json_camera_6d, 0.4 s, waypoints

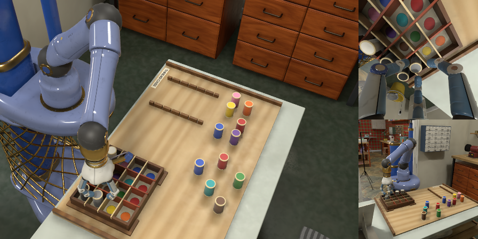R -229 207 1231, -5 66 75, -8 74 -66, 43, tips 0 -30 146, 25 15 146, -26 14 146. Base. Camera 1172, 6 -66 -75
{"arm": {"position": [-0.229, 0.207, 1.231], "rotation": [0.995, 0.097, -0.017, -0.084, 0.744, -0.663], "gripper": 0.043, "thumb": [0.000, -0.030, 0.146], "index": [0.025, 0.015, 0.146], "middle": [-0.026, 0.014, 0.146]}, "base": [0.000, 0.000, 0.000]}

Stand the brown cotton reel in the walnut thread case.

{"arm": {"position": [-0.069, 0.210, 1.231], "rotation": [0.988, 0.093, -0.126, -0.154, 0.711, -0.686], "gripper": 0.043, "thumb": [0.000, -0.030, 0.146], "index": [0.025, 0.014, 0.146], "middle": [-0.025, 0.014, 0.146]}, "base": [0.000, 0.000, 0.000]}
